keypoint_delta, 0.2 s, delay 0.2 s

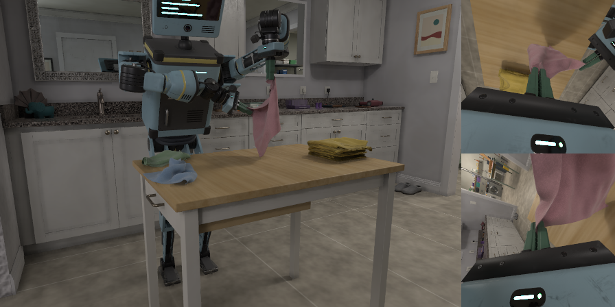R 83 67 1390, 85 47 25, -15 66 -73, 2. L 154 -72 1237, 0 100 0, -47 0 88, 3. Base. Camera 1017, 0 18 98, 100 1 0

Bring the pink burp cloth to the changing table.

R500472520482536490477531500 L514529496497500504502500496 B500500500
